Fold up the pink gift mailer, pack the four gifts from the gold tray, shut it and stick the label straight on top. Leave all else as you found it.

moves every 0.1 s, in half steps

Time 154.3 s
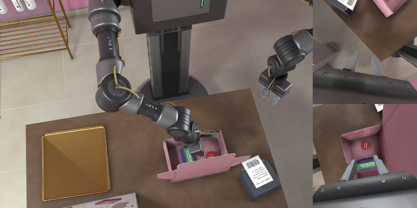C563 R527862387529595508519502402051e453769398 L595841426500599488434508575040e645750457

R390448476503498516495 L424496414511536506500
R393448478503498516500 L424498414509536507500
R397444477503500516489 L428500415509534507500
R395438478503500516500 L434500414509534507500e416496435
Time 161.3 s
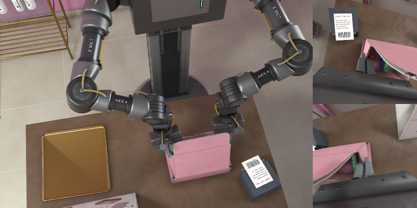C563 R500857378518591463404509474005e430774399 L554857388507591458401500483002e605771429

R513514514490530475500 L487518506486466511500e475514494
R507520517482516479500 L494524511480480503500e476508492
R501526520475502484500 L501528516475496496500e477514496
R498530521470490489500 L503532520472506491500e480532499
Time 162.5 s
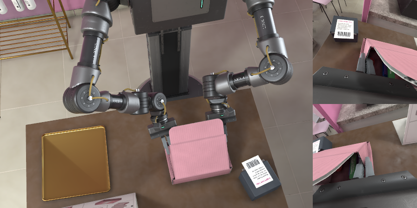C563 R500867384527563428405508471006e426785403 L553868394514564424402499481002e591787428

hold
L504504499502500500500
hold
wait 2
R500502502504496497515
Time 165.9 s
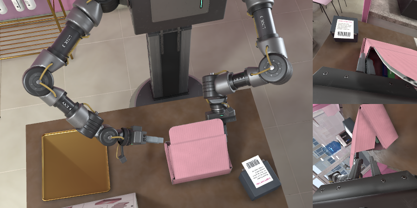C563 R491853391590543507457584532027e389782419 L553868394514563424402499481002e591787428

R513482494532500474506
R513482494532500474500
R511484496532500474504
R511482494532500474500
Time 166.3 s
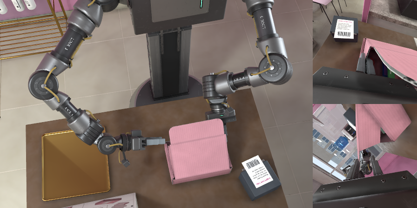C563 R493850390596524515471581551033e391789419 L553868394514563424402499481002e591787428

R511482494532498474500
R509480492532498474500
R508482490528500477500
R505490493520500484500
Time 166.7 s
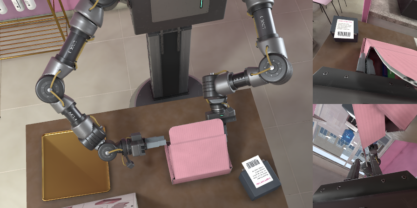C563 R495846389598504519484572567031e395799422 L553868394514563424402499481002e591787428

hold
R502498500502500498504
hold
R500500500
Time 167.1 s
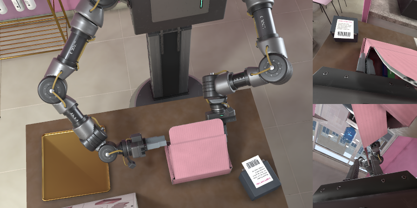C563 R495846389598500519486570570035e396801422 L553868394514563424402499481002e591787428

R500500500500500500497
hold
hold
R517502505498500500500
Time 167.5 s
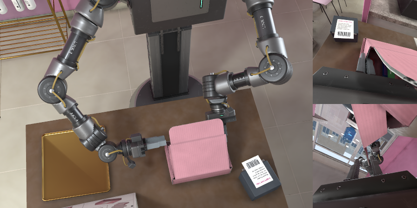C563 R495846389598500519486570570032e396801423 L553868394514563424402499481002e591787428

R535504512496502501500
R545504516496502499500
R541504515496502499500
R528502507
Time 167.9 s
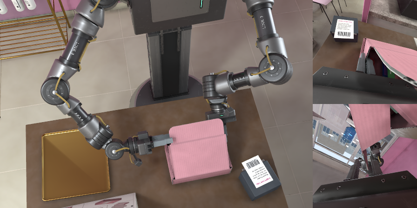C563 R502846391598500518487572568032e398803422 L553868394514563424402499481002e591787428

hold
hold
R500500500500500502468
hold
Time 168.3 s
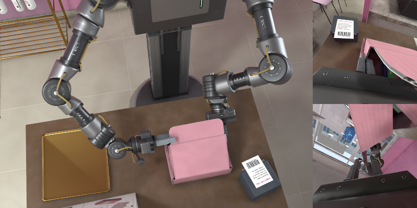C563 R504846392598500518487572568032e399803421 L553868394514563424402499481002e591787428

hold
hold
hold
hold
hold
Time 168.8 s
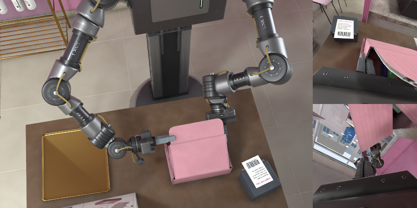C563 R504846392598501518487572568002e399803421 L553868394514563424402499481002e591787428

hold
hold
hold
R502500500
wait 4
R504500497
hold
hold
R502500500
hold
hold
L504504501504500499517
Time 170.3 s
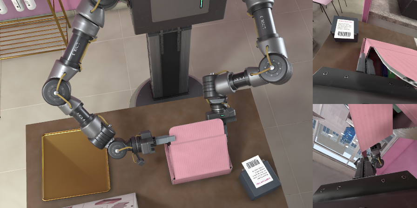C563 R504846392598501518487572568002e399803421 L553868394514563424402499481002e591787428

L506502501
hold
L503500504
L498498521507502503500e497486494
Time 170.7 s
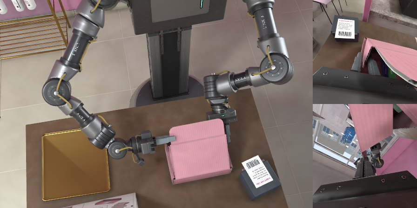C563 R504846391598500518487572568002e399803421 L554868394514564425402500481019e592786428

L495494539516502507500e498470490
L498492549524502510500e521458490
L507496550531502513500e556462505
L519498537535504514500e599472523
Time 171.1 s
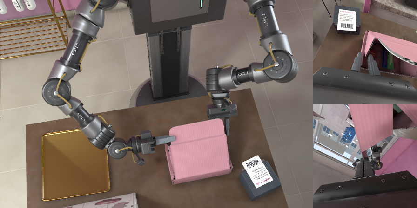C563 R504846391598500518487572568002e399803421 L554867403509575434402496482019e595780427

L531498527537506516500
L540498517535506516500
L545498513535506516500
L542500507535506516500
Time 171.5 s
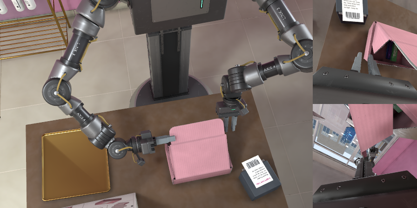C563 R504846392598500518487572568002e399803421 L561867407499589454402490484019e617775435

L540500495535506516493
L530502464529504515500
L520504430524502512493
L508508405520502511500
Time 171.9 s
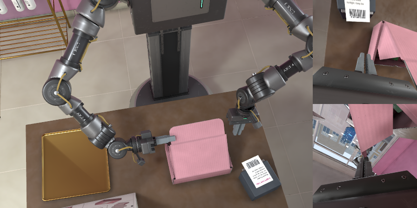C563 R504846392598501518487572568002e399803421 L567867401489596473403484484006e626772440

L500508394520502509494
L494512397520502509500e430500459
L486518407520502509500
L472534434520504509500
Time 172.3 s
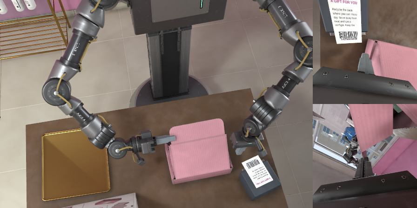C563 R504846392598501518487572568002e399803421 L566870381482597487404480483000e613773432

L459548462520502509500
L469550487
R500502500498500498500 L487542498504500501500
R500504502485500496500 L500524502
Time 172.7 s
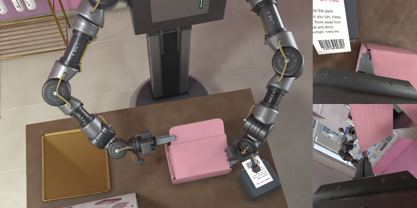C563 R504846392598500518487573568002e399803421 L560877376478597496404477482000e599779428

R501506504471498495500 L505522503
R501508504460498493500e507492491
R500508502458498493500 L503522504
R500508502458498493500
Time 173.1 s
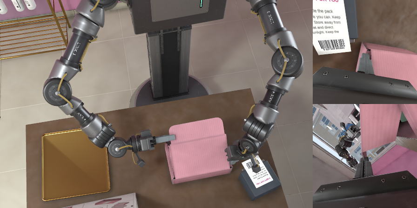C563 R504847393598500518491586549002e400802420 L560877376477597496404477483000e599779428

R500510502458498493500
R500510502458498493500
R500510502460498493500
R500510502462498492500
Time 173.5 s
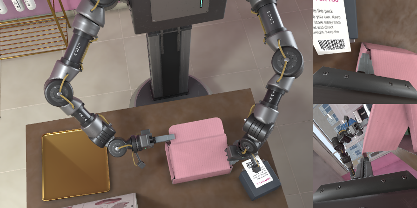C563 R504849394598501518495597525002e401802420 L560877376477597496404477482000e599779428

R501512504462498492500
R501514504462498492500
R500514502462498494500
R500514500462498494500
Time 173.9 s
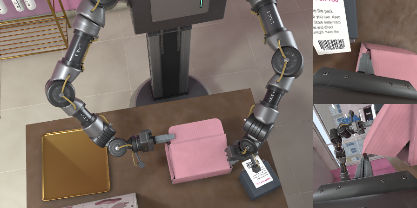C563 R504852395598500518500600500002e402803420 L560877376477597496404477483000e599779428

R500514500462498494500
R502516500462498494500
R502516500462498494500
R502516498462498494500
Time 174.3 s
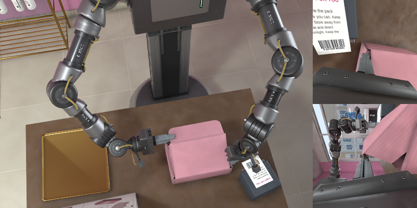C563 R503854395598500518504597475002e403804420 L560877376477597496404477483000e599779428

R502516498462498494500
R501518496462498494500
R501518496462498494500
R501520494461498495500
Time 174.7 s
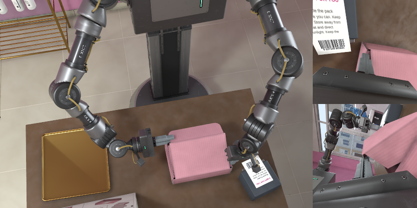C563 R503857395598500518509587451002e406806419 L560877376477597496404477482000e599779428

R503520493461498495500
R503520493461498495500
R503518493462500494500
R505518493462500494500
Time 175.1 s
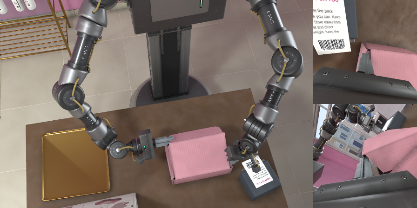C563 R503860395598500519514570430002e409808419 L560877376477597496404477482000e599779428

R505518493461500495500
R505520491461500495500
R504520489461500495500
R504520489461500495500
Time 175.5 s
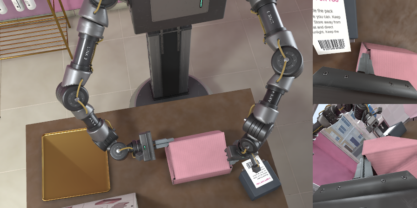C563 R503863394598500519517548414002e412811420 L560877376477597495404477482000e599779428

R504518489462500494500
R506516489464502494500
R507514491469502495500
R505514493475502494500
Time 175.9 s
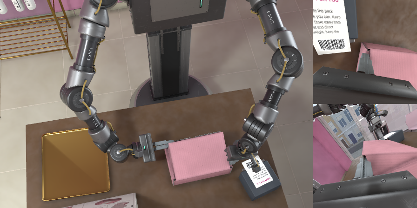C563 R503866394598501520519528406002e415813420 L560877376477597495404477482000e599779428

R506516497479502496500
R504518499485502496500
R503518504489502498500
R503520506498502498500
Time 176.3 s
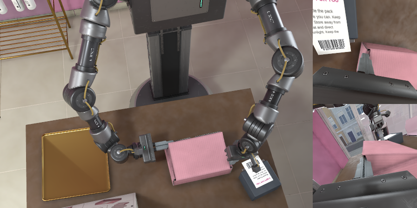C563 R503869395598501519519518403002e417816422 L560877376477597495404477482000e599779428

R501520508504502499500
R501514504504500501500
hold
hold
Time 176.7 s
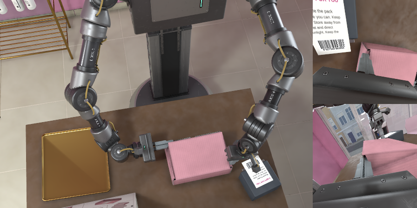C563 R503872396598500519519520404002e417819423 L560877376477597495404477483000e599779428

hold
hold
hold
R503504493
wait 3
R503502493498500500514
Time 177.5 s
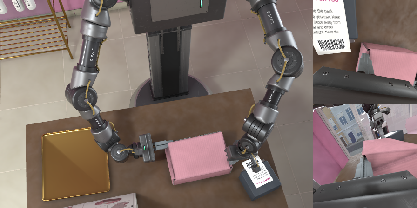C563 R503872396598500519519520404002e417819424 L560877376477597495404477483000e599779428

R501502494498500500506
hold
hold
R502502498
hold
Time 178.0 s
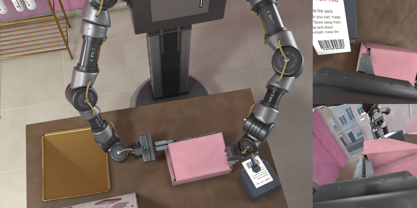C563 R503872396598500519519519404006e417819424 L560877376477597495404477483000e599779428

R500502498
R495502497
R489502496
R479502494
R462502490
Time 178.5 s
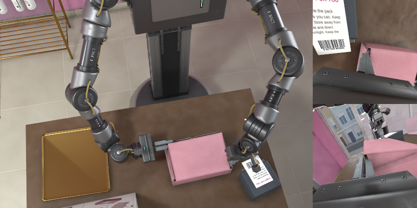C563 R502872395598500519519519404007e417819424 L560877376477597495404476483000e599779428

R443504490e480504512
R443504490e478504514
R464502494e485502509
R493498497502500500500e497500505
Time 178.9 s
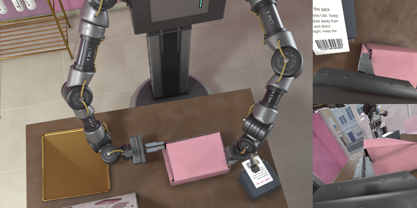C563 R493872394598500519519519404006e413819426 L559878377477597495404476483000e599780428

Re502502500
hold
hold
hold
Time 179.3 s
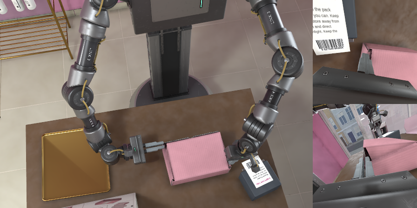C563 R493872394598500519519520404006e414819426 L559878377477597495404476483000e599780428

R498486490492500514500 L518474509
R495470485487500529494e459380430 L529438517500498500500
R488458478482500538500e452342421 L529430515493490505500
R485460486483500540500e461350440 L521454517484482513500
